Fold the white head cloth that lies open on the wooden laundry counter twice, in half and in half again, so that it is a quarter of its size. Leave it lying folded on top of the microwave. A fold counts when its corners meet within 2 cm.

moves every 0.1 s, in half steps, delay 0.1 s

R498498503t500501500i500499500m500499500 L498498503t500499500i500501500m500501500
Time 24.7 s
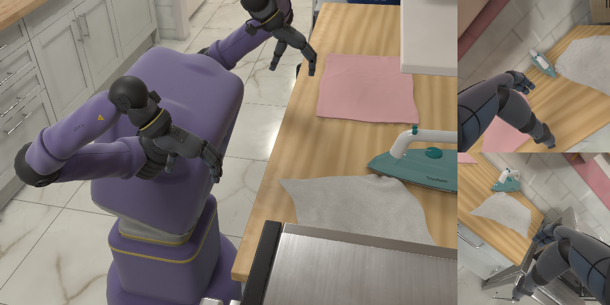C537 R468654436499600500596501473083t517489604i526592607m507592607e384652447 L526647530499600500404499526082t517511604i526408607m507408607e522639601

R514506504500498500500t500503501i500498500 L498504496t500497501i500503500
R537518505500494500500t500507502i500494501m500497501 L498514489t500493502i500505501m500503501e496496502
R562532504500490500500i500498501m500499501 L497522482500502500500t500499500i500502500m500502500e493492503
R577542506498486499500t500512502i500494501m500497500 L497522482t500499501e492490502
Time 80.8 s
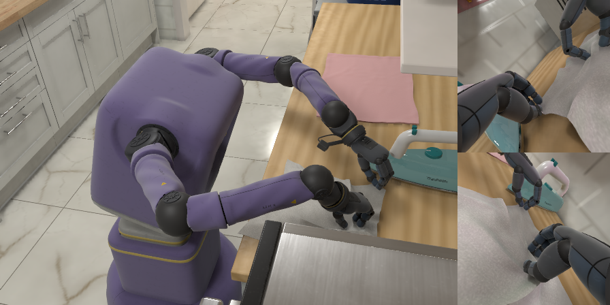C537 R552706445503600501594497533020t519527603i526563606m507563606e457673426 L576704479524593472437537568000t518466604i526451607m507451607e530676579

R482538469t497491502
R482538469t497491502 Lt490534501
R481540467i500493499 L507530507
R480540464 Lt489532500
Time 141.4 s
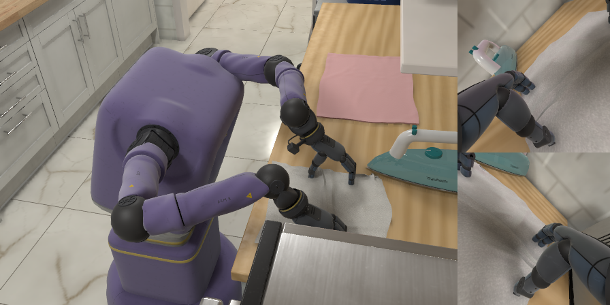C537 R533706433500600500597500478083t517493605i526592607m507592607e436670422 L548704488500600500403500523082t517509604i526408606m507408606e521670570

Rt501501500 Lt500498501
Lt501497501
Ri500498500
Rm500500499
Lt500499500i500500501
hold
hold
Rm500501500 Lt500499500m500501500
hold
Lt500499500i500501500
Lt500499500
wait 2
Ri500498501
hold
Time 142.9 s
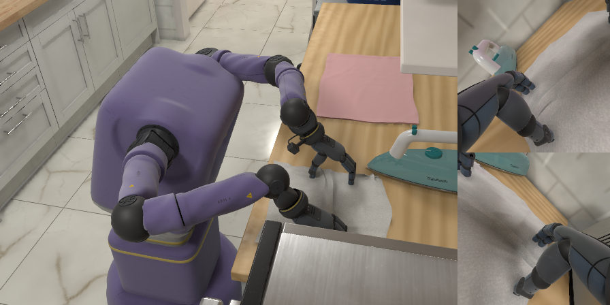C537 R533706433500600500597500478083t517494604i526592606m507592606e436670422 L548704488500600500403500523082t518506604i526408606m507408606e521670570

hold
Rt501501500m500501500
hold
hold
hold
Rm500501500
hold
hold
Ri500499501
hold
hold
Rm500501500
hold
hold
Ri500498500
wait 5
Rt500501500
hold
hold
Li500500501
Ri500498500
hold
hold
hold
Rm500500499
hold
hold
hold
hold
Rt499501500m500501500 Li500501500
hold
hold
hold
Ri500498501
hold
Rm500500501
hold
hold
hold
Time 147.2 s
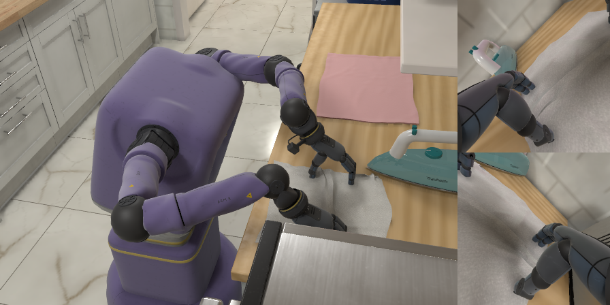C537 R533706433501600500597499477082t517494604i526592607m507592607e436670422 L548704488500600500403500523082t518506604i526408606m507408606e521670570

hold
hold
Rt500501501m500501500
hold
hold
hold
Rt501500500
hold
hold
Ri500499500
hold
Rm500501499
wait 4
Rm500501500
hold
hold
hold
R498488503 L498486503
R498472503t500507503i500493500m500494500 L498472503t499493503i500506500m500506500
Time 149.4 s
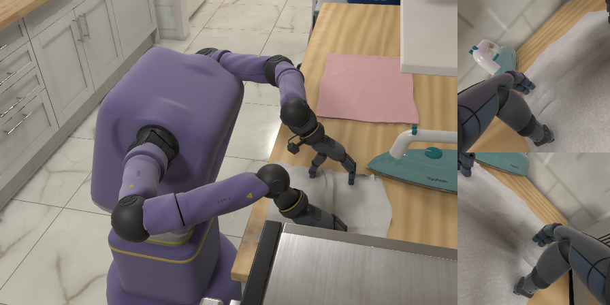C537 R533706433500600500597500478082t517494604i526592606m507592606e436670422 L548704488500600500403500523082t518506604i526408606m507408606e521670570

R495464504t499509502i500488500m500488500 L495464504t499491502i500512500m500512500
R492468505t499514501i500488500m500488500 L491468506t499486501i500512500m500512500
R490474505t499509499i500488500m500488500 L490476505t500490500i500512500m500512500
R490482505t500506499i500488500m500488500 L490482505t500493499i500512500m500512500e493484500
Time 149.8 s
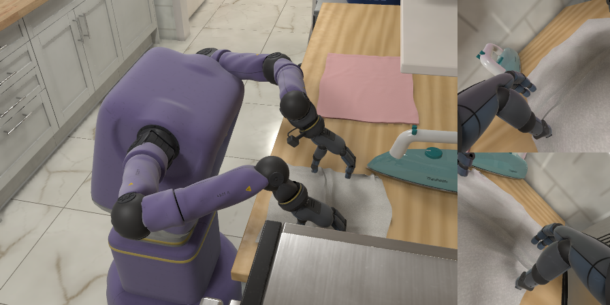C537 R532699433500600500597500477060t517505607i526581607m507581607e436668423 L547698488500600500403500523059t517495606i526420607m507420607e519666569

R491488504t500508499i500488500m500488500 L491488506t500491499i500512500m500512500e494484501
R493494503t500505500i500488500m500488500 L494494506t500491500i500512500m500512500e497492501
Ri500495500m500495500 Lt500496500i500502500m500501500e497496498
Rt500503500i500495500m500495500 Lt501486498i500509498m500504499
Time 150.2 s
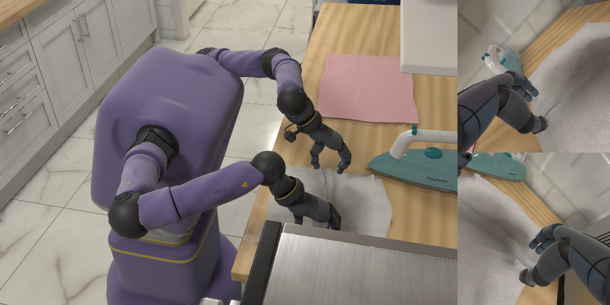C537 R530698434500600500597500477039t517512606i526567607m507567607e435668423 L546697488499600500403499523036t517485606i526434607m507434607e519663570

Rt500503500 Lt500498500i500503500m500503500
R498498503t500503500 Lt501492498i500510498m500506499
Rt500501500i500498500 Lt500503500i500500501m500499500
Rt500508498i500494498m500496499 Lt500503500i500499500m500499500
